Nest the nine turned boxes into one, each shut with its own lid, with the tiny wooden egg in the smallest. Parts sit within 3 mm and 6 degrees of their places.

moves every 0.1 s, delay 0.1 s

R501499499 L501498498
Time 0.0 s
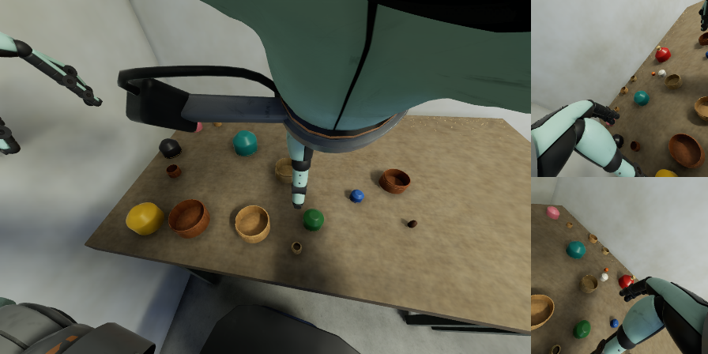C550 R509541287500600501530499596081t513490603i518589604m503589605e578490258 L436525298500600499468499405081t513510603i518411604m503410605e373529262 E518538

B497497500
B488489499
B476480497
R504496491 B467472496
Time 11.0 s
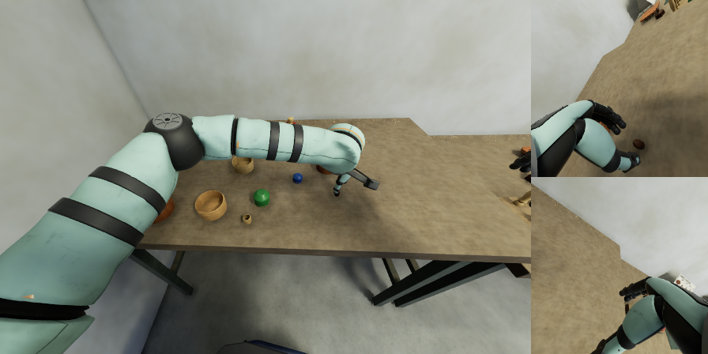C545 R605558300499600502555499583081t513490603i518589604m503589605e628521213 L550596336498600499439498421037t513486605i520436605m505436605e462538309 E512532

Le501501500
L499498500500501499500
hold
hold
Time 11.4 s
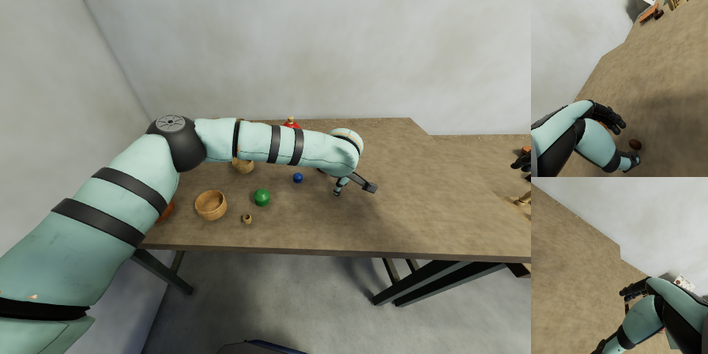C545 R605558299500600501555499583081t513490603i518589604m503589605e628521213 L551597336499600499439499421037t513486605i520436605m505436605e463539309 E512532

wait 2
R498497499 L497499499
R498496499
R498497499 L497498500
L498498500
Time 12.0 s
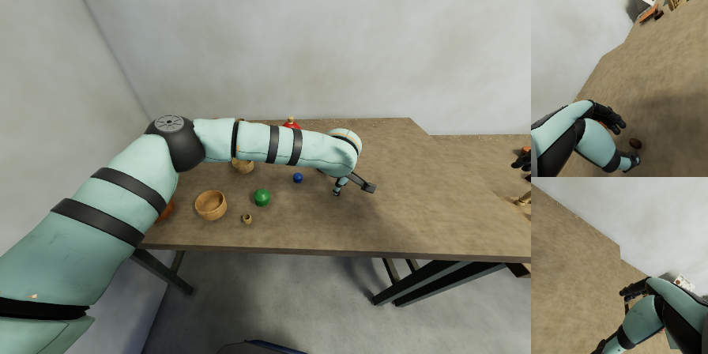C545 R605557299500600501555499583081t513490603i518589604m503589605e628521213 L550597336499600499439499421037t513486605i520436605m505436605e462539309 E512532

hold
hold
L499504498t500495500i500504500m500504500
L500509498
L500509499t500495500i500504500m500504500
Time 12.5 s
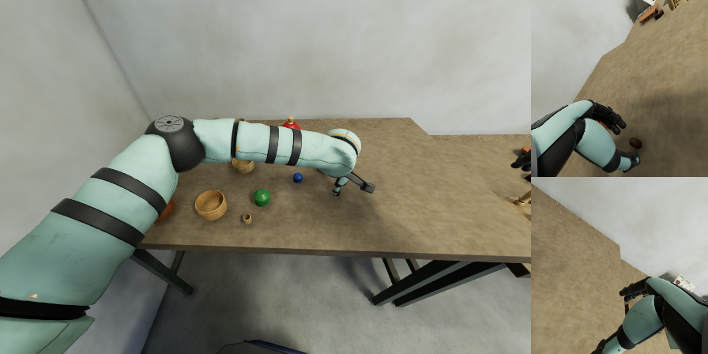C545 R605557299500600501555499583081t513490603i518589604m503589605e628521213 L550598336499600499439499421036t513485605i520436605m505437605e462540310 E512532

L500508499t500496500i500504500m500504500
L499504499t500493498m500503499
Lt500498500i500501500m500501500
Lt500494499i500502500m500502500
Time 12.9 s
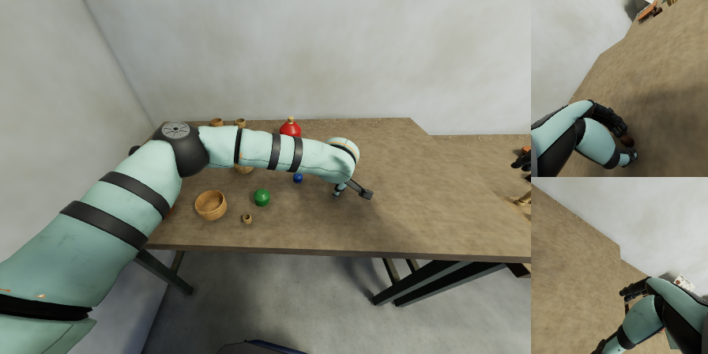C545 R605557299500600501555499583081t513490603i518589604m503589605e628521213 L550602336499600499439498421024t513479604i520442605m505442605e463542310 E512532

Lt501488497i500506499m500506499
Lt500499500i500503500m500503500
Lt499500501i500504500m500503501
Lt499502502i500503501m500503501
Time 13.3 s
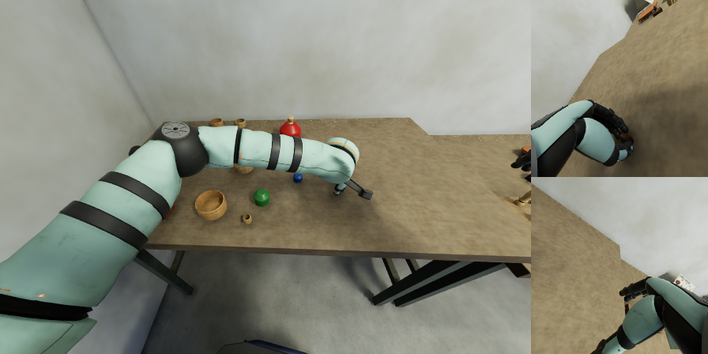C545 R605557299500600501555499583081t513490603i518589604m503589605e628521213 L550602336499600499439499421012t514470603i520446605m505446604e463542310 E512532

Lm500504501
Lt500496500i500505500m500505500
Lt500495500i500506500m500505500
Lt500497500i500506500m500506500
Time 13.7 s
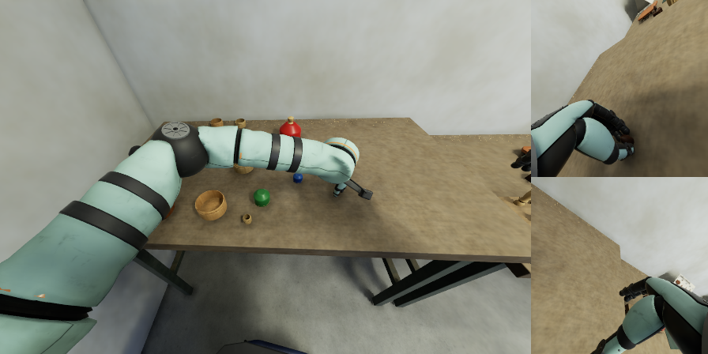C545 R605557299500600501555499583081t513490603i518589604m503589605e628521213 L550602336499600499439499421010t513472605i520449606m505450606e463542310 E512532

Lt500497499i500502499m500502499
Lt501492497i499503498m500503498
Lm500502498
Lt501490498i499505499m500504499
